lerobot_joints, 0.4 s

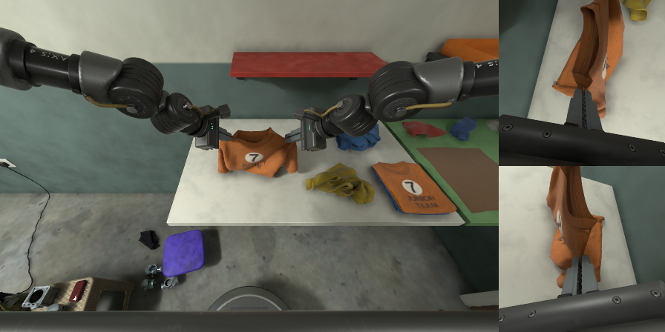R joints 119 37 -123 120 -31 -15 -111, 573 -130 1023, 51 46 -72, 82 1 58, 3. L joints 118 27 -121 117 -33 -18 -103, 579 70 1024, 52 -46 -72, -82 -1 -58, 3. Torso joints 700. Base. Head 0 49. Camera 129 0 1393, 66 0 -75, 0 -100 0
{"right_j1.pos": 118.9, "right_j2.pos": 36.8, "right_j3.pos": -123.5, "right_j4.pos": 120.5, "right_j5.pos": -30.9, "right_j6.pos": -14.8, "right_j7.pos": -110.6, "right_grip.pos": 3, "left_j1.pos": 117.7, "left_j2.pos": 27.0, "left_j3.pos": -121.0, "left_j4.pos": 117.3, "left_j5.pos": -32.8, "left_j6.pos": -17.5, "left_j7.pos": -102.6, "left_grip.pos": 2, "t1.pos": 700.2, "forward.pos": 0.0, "left.pos": 0.0, "turn_left.pos": 0.0, "pan.pos": -0.1, "tilt.pos": 48.7}

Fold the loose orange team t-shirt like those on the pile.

{"right_j1.pos": 118.9, "right_j2.pos": 36.8, "right_j3.pos": -123.5, "right_j4.pos": 120.5, "right_j5.pos": -31.0, "right_j6.pos": -14.8, "right_j7.pos": -110.6, "right_grip.pos": 2, "left_j1.pos": 117.7, "left_j2.pos": 27.0, "left_j3.pos": -121.0, "left_j4.pos": 117.4, "left_j5.pos": -32.8, "left_j6.pos": -17.5, "left_j7.pos": -102.6, "left_grip.pos": 2, "t1.pos": 700.3, "forward.pos": -0.1, "left.pos": 0.0, "turn_left.pos": 0.0, "pan.pos": -0.1, "tilt.pos": 48.7}
